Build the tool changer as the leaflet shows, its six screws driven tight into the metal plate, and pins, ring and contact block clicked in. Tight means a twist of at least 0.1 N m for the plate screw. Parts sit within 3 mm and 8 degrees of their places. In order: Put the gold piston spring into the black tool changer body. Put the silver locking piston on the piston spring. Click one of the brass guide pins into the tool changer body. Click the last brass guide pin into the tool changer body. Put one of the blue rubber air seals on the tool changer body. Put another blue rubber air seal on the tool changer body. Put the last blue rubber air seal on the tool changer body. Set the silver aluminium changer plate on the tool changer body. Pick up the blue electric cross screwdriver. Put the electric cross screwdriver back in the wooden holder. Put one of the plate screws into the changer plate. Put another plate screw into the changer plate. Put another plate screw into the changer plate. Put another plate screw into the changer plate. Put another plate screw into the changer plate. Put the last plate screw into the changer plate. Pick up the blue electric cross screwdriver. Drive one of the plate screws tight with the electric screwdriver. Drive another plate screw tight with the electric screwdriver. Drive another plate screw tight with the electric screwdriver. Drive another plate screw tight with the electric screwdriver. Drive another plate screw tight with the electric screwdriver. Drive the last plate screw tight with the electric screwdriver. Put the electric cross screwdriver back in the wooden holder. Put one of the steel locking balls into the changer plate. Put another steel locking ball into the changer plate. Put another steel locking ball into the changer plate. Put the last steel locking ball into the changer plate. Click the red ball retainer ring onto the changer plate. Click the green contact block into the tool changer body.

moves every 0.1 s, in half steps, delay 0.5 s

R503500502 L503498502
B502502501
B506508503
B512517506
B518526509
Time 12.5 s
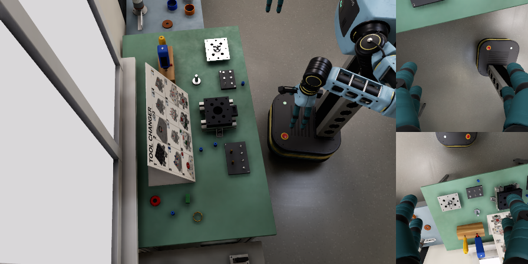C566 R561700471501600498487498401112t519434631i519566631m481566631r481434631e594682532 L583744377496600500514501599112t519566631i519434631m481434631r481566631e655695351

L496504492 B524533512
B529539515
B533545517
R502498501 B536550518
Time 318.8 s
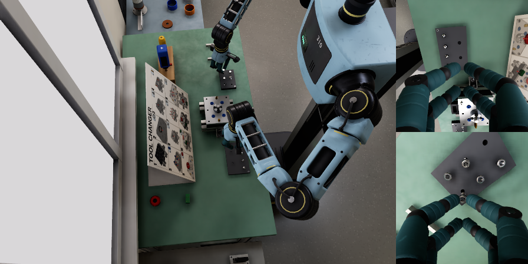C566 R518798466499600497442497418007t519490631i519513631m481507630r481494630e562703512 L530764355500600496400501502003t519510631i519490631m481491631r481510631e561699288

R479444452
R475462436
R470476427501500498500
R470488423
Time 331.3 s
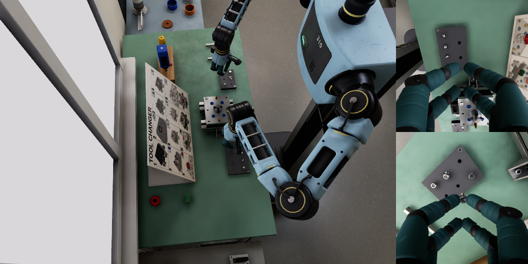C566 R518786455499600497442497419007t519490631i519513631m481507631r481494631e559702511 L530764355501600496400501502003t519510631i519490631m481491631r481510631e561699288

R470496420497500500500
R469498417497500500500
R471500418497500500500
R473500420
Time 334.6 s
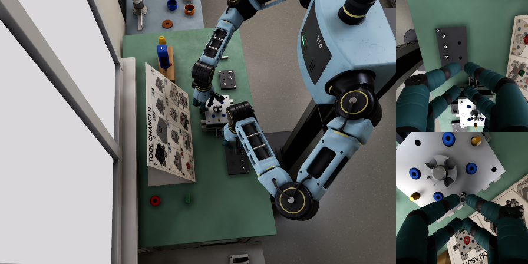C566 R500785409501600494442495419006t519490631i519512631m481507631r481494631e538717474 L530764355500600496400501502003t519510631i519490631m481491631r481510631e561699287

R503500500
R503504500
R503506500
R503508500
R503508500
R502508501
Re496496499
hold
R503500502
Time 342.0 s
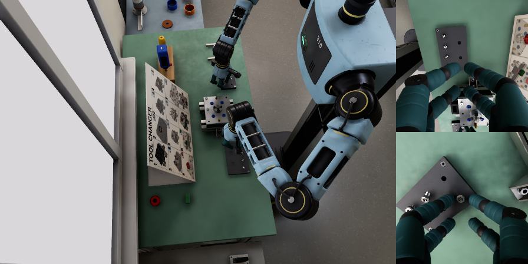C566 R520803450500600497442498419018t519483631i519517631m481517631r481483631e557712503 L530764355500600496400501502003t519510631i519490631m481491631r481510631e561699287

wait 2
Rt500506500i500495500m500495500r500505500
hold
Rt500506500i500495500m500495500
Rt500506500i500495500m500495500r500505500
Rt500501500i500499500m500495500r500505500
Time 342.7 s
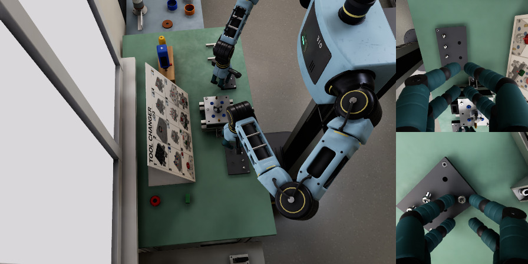C566 R520804450500600497442498419018t519483631i519517631m481517631r481483631e557712503 L530764355500600496400501502003t519510631i519490631m481491631r481510631e561699287

Rm500495500
Rt500500499i500500499m500495500r500505500
Rm500495500r500505500
Rt500502499i500498499m500498500r500503500
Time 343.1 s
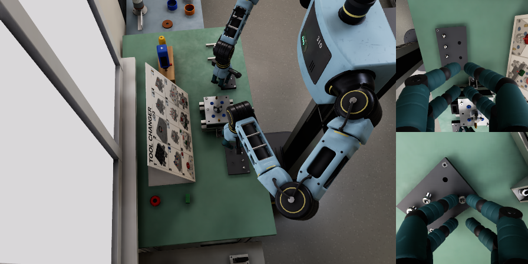C566 R520803450500600498442498419008t519489632i519513632m481512631r481488631e557712503 L530764355500600496400501502003t519510631i519490631m481491631r481510631e561699287

Rt500505499i500493498m500495498r500504498
hold
Ri500493498m500495497
Rt500504498
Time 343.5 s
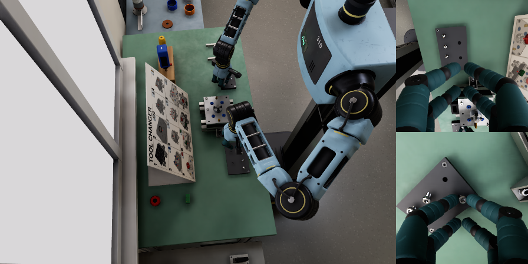C566 R520804450500600497442498419009t519489631i519514631m481507631r481492631e557712503 L530764355500600496400501502003t519510631i519490631m481491631r481510631e561699288

R502496501
R502492501
R503486500
R503484500
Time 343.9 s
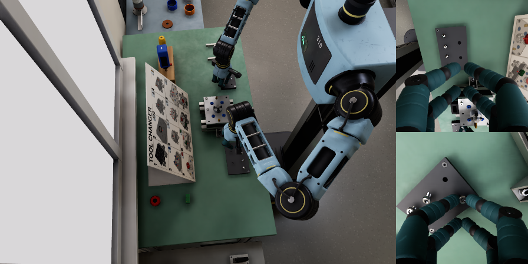C566 R520804450500600497442498419007t519490632i519513631m481506631r481493631e557712503 L530764355500600496400501502003t519510631i519490631m481491631r481510631e561699287

R503482500
R502482501
R502484501
R502488501
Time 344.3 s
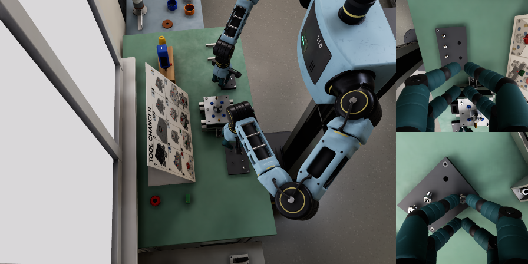C566 R520802450500600498442498419007t519490631i519513631m481506631r481493631e557711504 L530764355500600496400501502003t519510631i519490631m481491631r481510631e561699287

hold
hold
hold
R502490497
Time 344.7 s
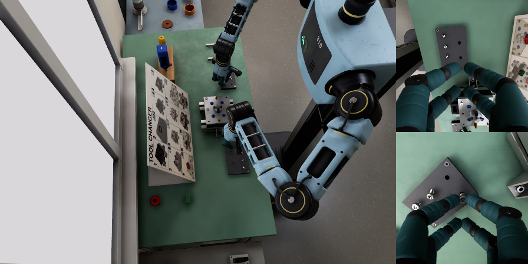C566 R520800450500600497442498419007t519490631i519513631m481506631r481493631e557710505 L530764355500600496400501502003t519510631i519490631m481491631r481510631e561699287

R500478493
R500458490
R498440489
R496426485497500500500
R496420482
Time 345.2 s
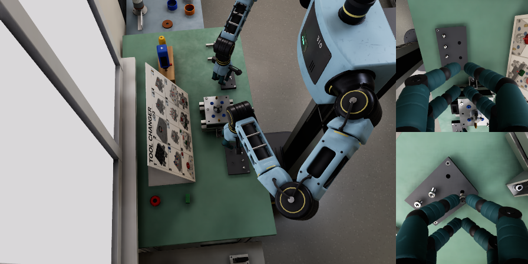C566 R520799450500600498442498419007t519490631i519513631m481506631r481493631e557710505 L530764355500600496400501502003t519510631i519490631m481491631r481510631e561699287

R494420478
R491426468497500498500
R483446452
R476468435496500499500
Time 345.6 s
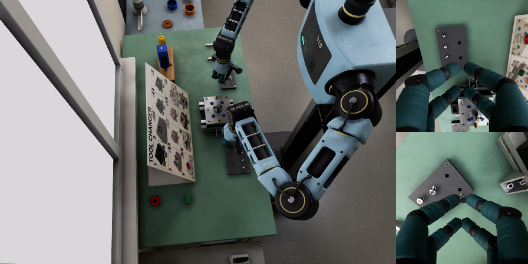C566 R520791448499600497442497419007t519490631i519513631m481506631r481493631e557707507 L530764355500600496400501502003t519510631i519490631m481491631r481510631e561699287

R473484422496500499500e454524445
R473494415
R473498412497500500500
R475500414497500500500
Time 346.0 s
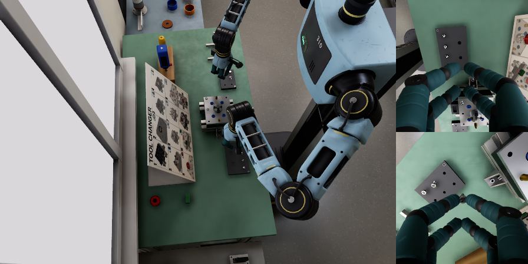C566 R518778444500600495441496419006t519490631i519513631m481506631r481493631e554705507 L530764355500600496400501502003t519510631i519490631m481491631r481510631e561699288

R475498419494500501500
R477496420
R476496422494500501500
R475498419
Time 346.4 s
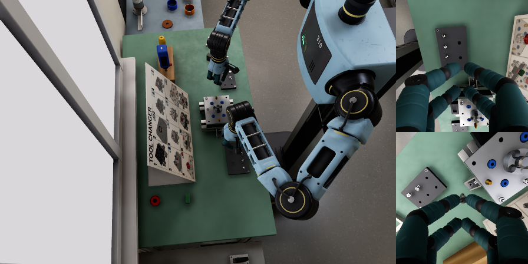C566 R513775431501600493441495419006t519490631i519513631m481506631r481493631e546709497 L530764355500600496400501502003t519510631i519490631m481491631r481510631e561699288

R475504419
R476508422497500500500
R479520432
R484530445
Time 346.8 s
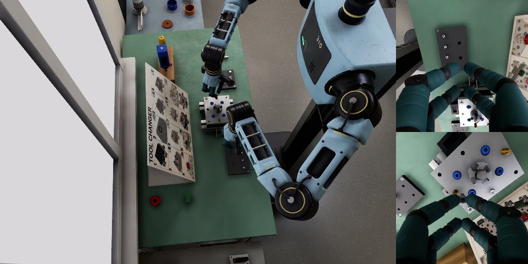C566 R508775416501600491441493419006t519490631i519513631m481506631r481493631e541713485 L530764355500600496400501502003t519510631i519490631m481491631r481510631e561699288

R490538463
R496538479
R500530490
R502520497
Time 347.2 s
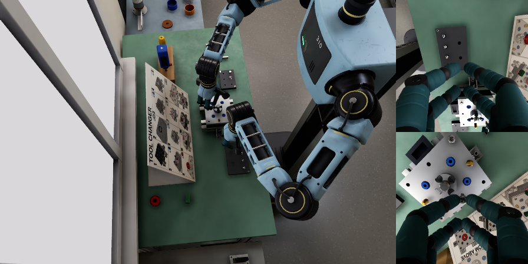C566 R503776402502599490441493419006t519490631i519513631m481506631r481493631e536715472 L530764355500600496400501502003t519510631i519490631m481491631r481510631e561699288

R503510500
hold
hold
hold
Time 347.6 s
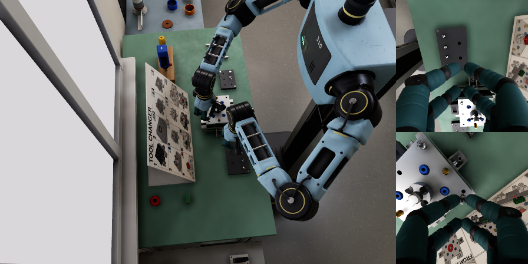C566 R501783396502599490441493419006t519490631i519513631m481506631r481493631e536717465 L530764355500600496400501502003t519510631i519490631m481491631r481510631e561699287

hold
hold
hold
R502498504
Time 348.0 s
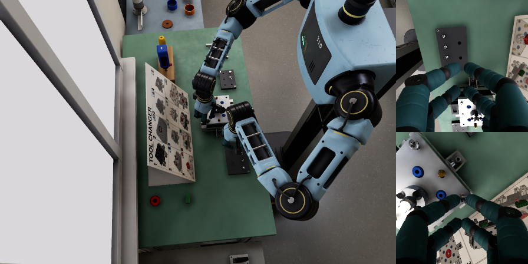C566 R501785395501599489441492419006t519490631i519513631m481506631r481493631e537718465 L530764355500600496400501502003t519510631i519490631m481491631r481510631e561699287

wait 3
R502500501
R500500503
R500502503
hold
R500502503
R500502503
R502504501
R500504500
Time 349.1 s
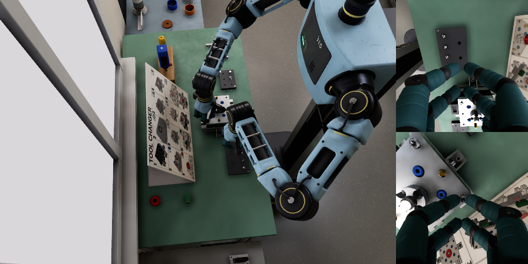C566 R501785396501599489441492419006t519490631i519513631m481506631r481493631e537718465 L530764355500600496400501502003t519510631i519490631m481491631r481510631e561699287

R500506500
R500506500
R502508501
hold
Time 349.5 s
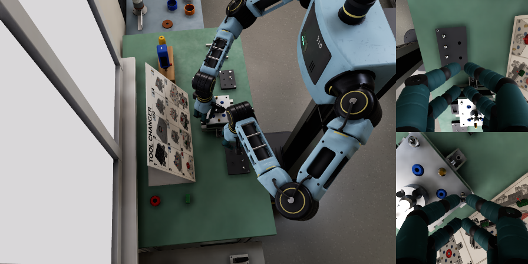C566 R501785396501599489441492419006t519490631i519513631m481506631r481493631e537718465 L530764355500600496400501502003t519510631i519490631m481491631r481510631e561699287

R502502501
hold
hold
Rt500502500i500494498m500497499r500503499
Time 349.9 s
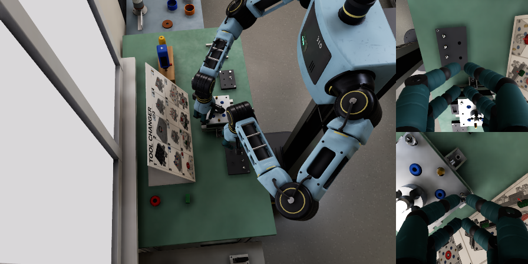C566 R501787396501599489441492419006t519490631i519513631m481506631r481493631e537718464 L530764355500600496400501502003t519510631i519490631m481491631r481510631e561699287

Rt500501500i500498500m500499500r500501500
Rt500499500i500501500m500501500r500499500
Rt500497499i500504500m500503500r500497500
Rt500495500i500505500m500505500r500495500
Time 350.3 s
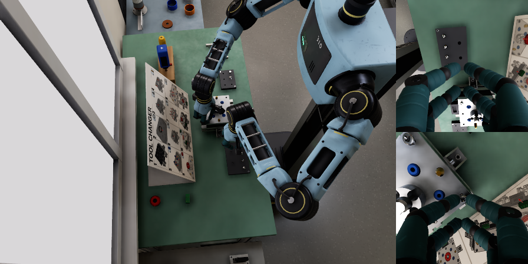C566 R501787396501599489441492419006t519490631i519513631m481506631r481493631e537718464 L530764355500600496400501502003t519510631i519490631m481491631r481510631e561699287

Rt500494500i500506500m500509500r500492500
Rt500496500i500501500
Rm500506500
hold
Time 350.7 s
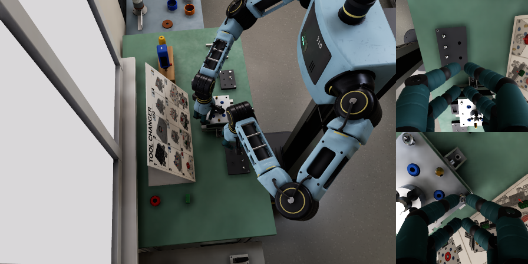C566 R501787396501599489441492419009t519489631i519514632m481507631r481492631e537718464 L530764355500600496400501502003t519510631i519490631m481491631r481510631e561699287

hold
R503490502
R503478502
R504456505
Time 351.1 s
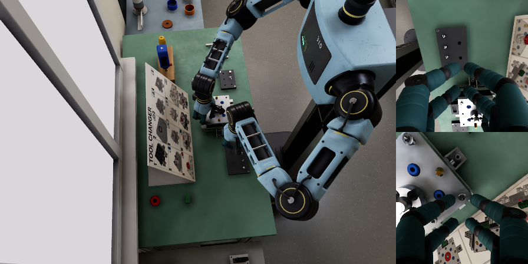C566 R501787396501599489441492419019t519483631i519518632m481514631r481485631e537718464 L530764355500600496400501502003t519510631i519490631m481491631r481510631e561699287

R509438512500502500500e486480525
R521440536502504501500
R536456562503506500500
R544476585506508499500
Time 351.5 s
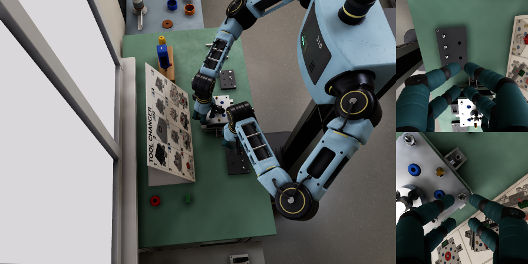C566 R501786396501599489441492419018t519483631i519517632m481516631r481484631e537718465 L530764355500600496400501502003t519510631i519490631m481491631r481510631e561699287

R551490596506508499500
R554500598506508499500
R555504596506508499500
R555504594504508498500
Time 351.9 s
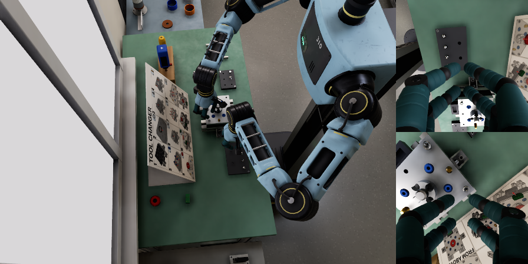C566 R503776400500599490440492420017t519483631i519517632m481516631r481484631e536715472 L530764354501600496400501502003t519510631i519490631m481491631r481510631e561699287

R555504591504508498500
R555504591506508499500
R556508589506510499500
R553518587506510499500
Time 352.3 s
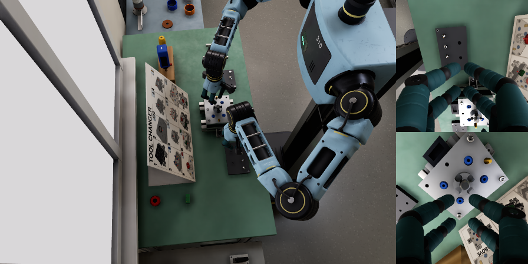C566 R512775417499600492436493423017t519483631i519517632m481516631r481484631e543714488 L530764355500600496400501502003t519510631i519490631m481491631r481510631e561699287

R549532582506508499500
R542552571504506498500
R536568562504506498500
R530574553
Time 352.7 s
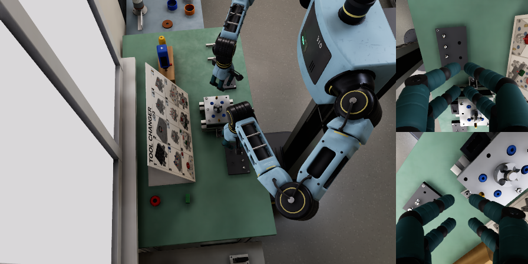C566 R521776432499600495432495427017t519483631i519517632m481516631r481484631e552709502 L530764355500600496400501502003t519510631i519490631m481491631r481510631e561699287

R528574546
R524564538
R519552532e508500503
R512536521
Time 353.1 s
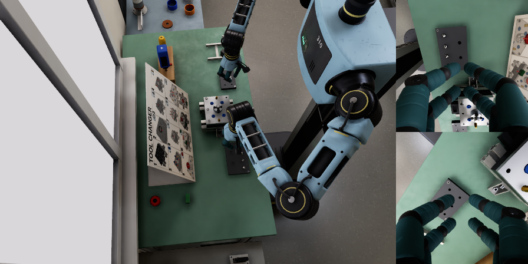C566 R529784445499600497429497430017t519483631i519517632m481516631r481484631e560706509 L530764355500600496400501502003t519510631i519490631m481491631r481510631e561699287

R509522512
R506510505
R504504501
hold
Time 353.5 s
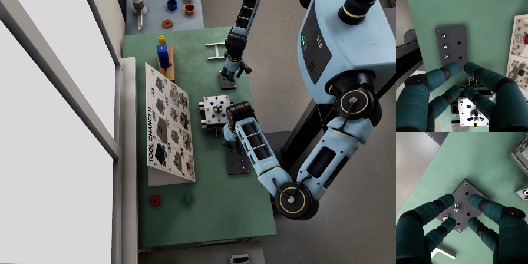C566 R533796453500600498428498430017t519483631i519517632m481516631r481484631e563707511 L530764355500600496400501502003t519510631i519490631m481491631r481510631e561699288

hold
hold
hold
hold
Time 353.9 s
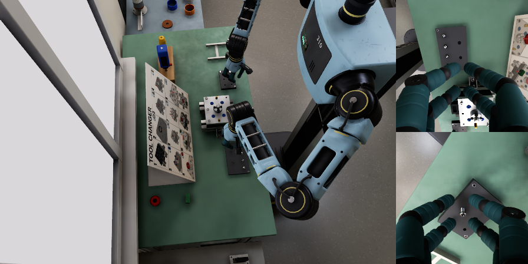C566 R534799454499600498428498430017t519483631i519517632m481516631r481484631e563707511 L530764355500600496400501502003t519510631i519490631m481491631r481510631e561699288

R502498497
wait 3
R501502498
R501504498
R501508498
R501514498
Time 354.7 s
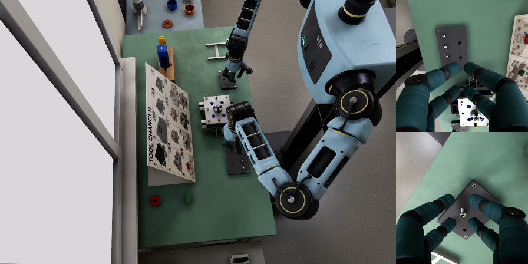C566 R534799454499600498428498430017t519483631i519517632m481516631r481484631e563707511 L530764355500600496400501502003t519510631i519490631m481491631r481510631e561699288

R501516498
R504518498
R504514498
R504512498
R501508498
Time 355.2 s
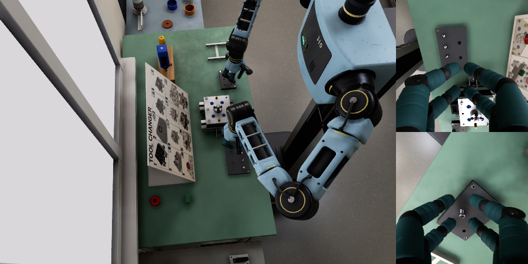C566 R534800454499600498428498430017t519483631i519517632m481516631r481484631e563708510 L530764355500600496400501502003t519510631i519490631m481491631r481510631e561699288

hold
hold
hold
Rt500505500i500494500m500495500r500505500
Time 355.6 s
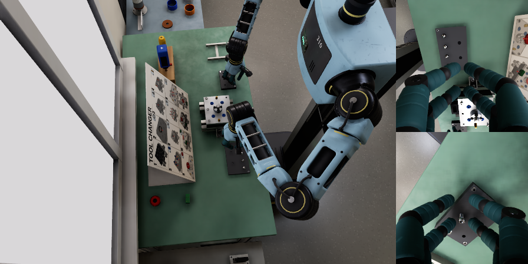C566 R534803453499600498428498430017t519483631i519517632m481516631r481484631e563709509 L530764355500600496400501502003t519510631i519490631m481491631r481510631e561699288

hold
Rt500505500i500494500m500495500r500505500
Rt500505500i500494500m500495500r500505500
Rt500505500i500494500m500495500r500501500
Rt500505500i500494500m500499500
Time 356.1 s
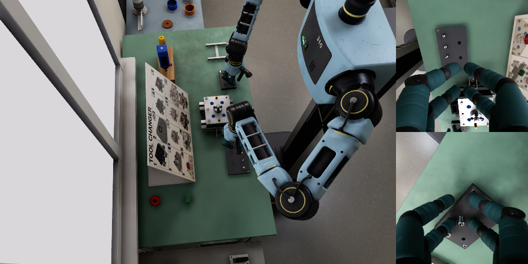C566 R534804453499600498428498430016t519484631i519516631m481516631r481484631e563709509 L530764355500600496400501502003t519510631i519490631m481491631r481510631e561699288

R503502500t500505500m500500499r500500499
Rt500501499i500497498m500495498r500505498
Rt500502498i500495497m500493497r500508497
Rt500503498i500494497m500491497r500509497
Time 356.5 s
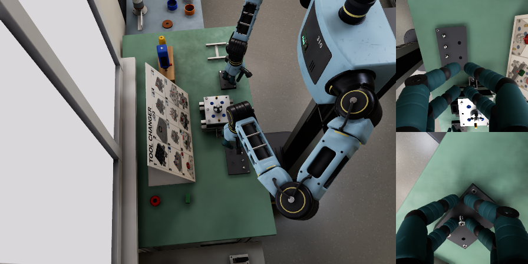C566 R534803453499600498428498430002t519490631i519508632m481512632r481487632e563709509 L530764355500600496400501502003t519510631i519490631m481491631r481510631e561699288

Rt500503499m500492498r500508498
hold
hold
hold
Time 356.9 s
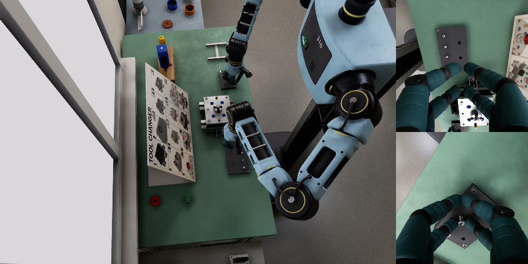C566 R534804453499600498428498430000t519492631i519506631m481511631r481487631e563709509 L530764355500600496400501502003t519510631i519490631m481491631r481510631e561699288

R502500501
R502498501
R501492498
R501484498
R501480498
R503480500
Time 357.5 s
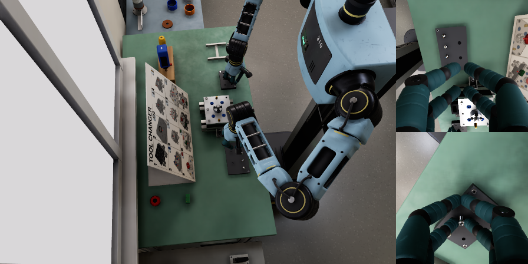C566 R534803453499600498428498430000t519493631i519505631m481510632r481488632e563709509 L530764355500600496400501502003t519510631i519490631m481491631r481510631e561699288

R502484501
R502486501
R502490501
hold
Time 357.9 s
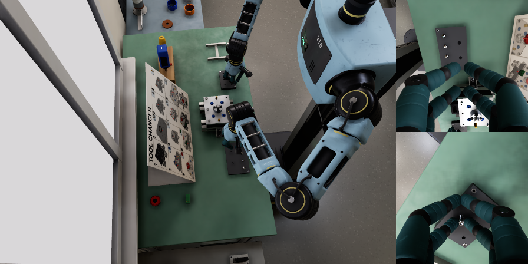C566 R534802453499600498428498430000t519493631i519505631m481510632r481488632e563709509 L530764355500600496400501502003t519510631i519490631m481491631r481510631e561699288

hold
hold
R502490497
R502480494
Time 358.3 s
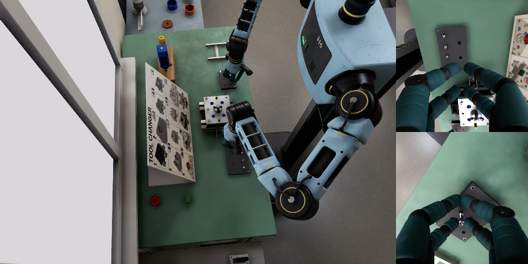C566 R534799453499600498428498430000t519493631i519505631m481510632r481488632e563707510 L530764355500600496400501502003t519510631i519490631m481491631r481510631e561699288

R500464490500494503500
R501450486502486504500
R500436480502480507500
R501430476502476507500
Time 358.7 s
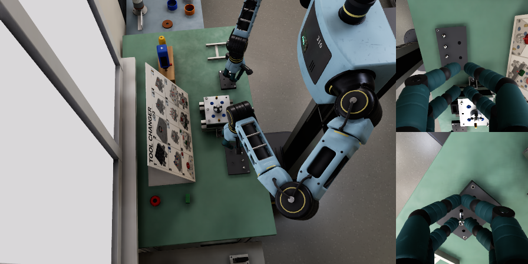C566 R534798453499600498428498430000t519493631i519505631m481510632r481488632e563707510 L530764355500600496400501502003t519510631i519490631m481491631r481510631e561699288

R499436464504474508500
R498448449504474508500
R499466432504474508500
R496482422502474507500
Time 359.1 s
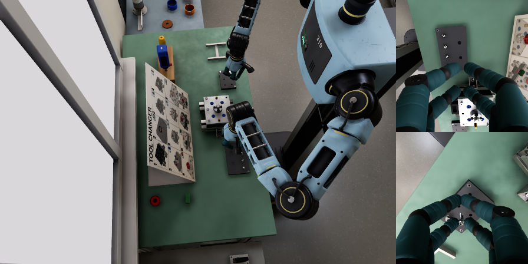C566 R534791451497600498433497426000t519493631i519505631m481510632r481488632e563705512 L530764355500600496400501502003t519510631i519490631m481491631r481510631e561699288

R495494416502474507500
R492498414504472508500e456542435
R493500415504472508500
R493500420504474508500
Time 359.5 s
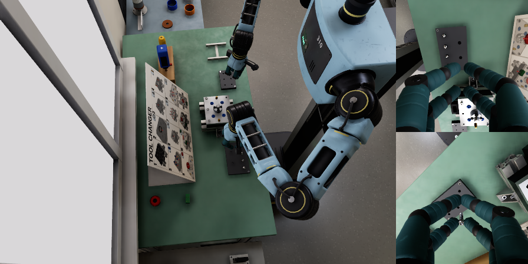C566 R533781443493600500446496416000t519493631i519505631m481510632r481488632e560706510 L530764355500600496400501502003t519510631i519490631m481491631r481510631e561699288

R496500422502476507500
R496498425501478506500
R497502428
R496508435500494503500
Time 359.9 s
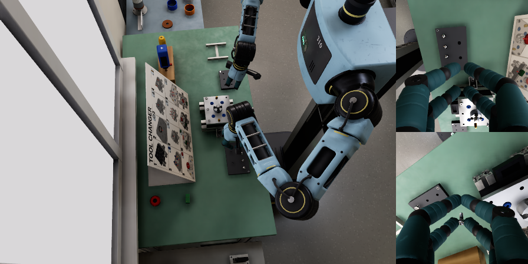C566 R531780428488599500460496408000t519493631i519505631m481510632r481488632e553714499 L530764355500600496400501502003t519510631i519490631m481491631r481510631e561699288

R498516449
R500520463
R502518477
R504514488
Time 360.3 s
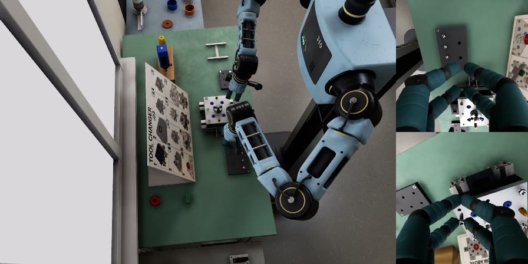C566 R530781414485599500473496404000t519493631i519505631m481510632r481488632e548719487 L530764355500600496400501502003t519510631i519490631m481491631r481510631e561699288

R504508495
hold
hold
hold
